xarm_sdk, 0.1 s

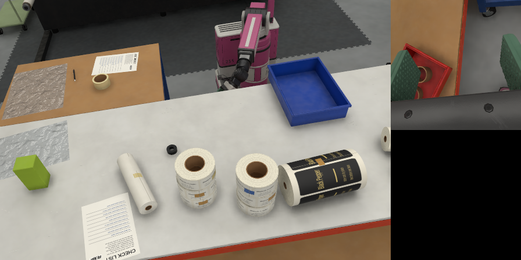R 506 -355 352, 27 -73 -63, -96 -22 -16, 94. Camera 2072 -584 1772, -68 2 -73, 13 99 -10
arm.set_servo_cartesian([505.6, -354.9, 352.2, -165.8, -49.6, -88.0])
arm.set_gripper_position(850)

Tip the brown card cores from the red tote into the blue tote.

arm.set_servo_cartesian([522.9, -317.7, 312.5, -166.8, -49.5, -80.7])
arm.set_gripper_position(488)
